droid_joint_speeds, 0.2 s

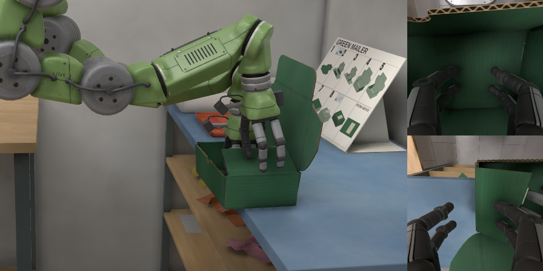R joints -9 -17 83 48 46 -129 -38, 530 -133 114, 18 1 -98, -5 100 0, 65, tips 18 -43 147, 18 38 146, -18 44 147, -18 -43 147. L joints -21 12 31 65 129 137 56, 527 26 18, 1 -1 -100, 5 100 -1, 50, tips 18 34 147, 18 -32 147, -18 -33 147, -18 32 147. Torso joints 737. Base. Camera 94 -1412 531, 22 94 -27, 97 -22 5

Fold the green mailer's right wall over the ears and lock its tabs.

[-0.08, 0.14, -0.27, -0.05, -0.06, 0.12, 0.02, 0.43, 0.000, 0.000, 0.000, 0.000, 0.011, 0.002, 0.000, 0.000, 0.000, 0.000, 0.000, 0.000, 0.00, -0.03, 0.05, -0.05, 0.03, -0.05, 0.03, 0.59, 0.000, -0.005, -0.002, 0.000, 0.005, 0.000, 0.000, 0.005, -0.005, 0.000, -0.006, 0.000, 0.006, 0.000, 0.000, 0.00]
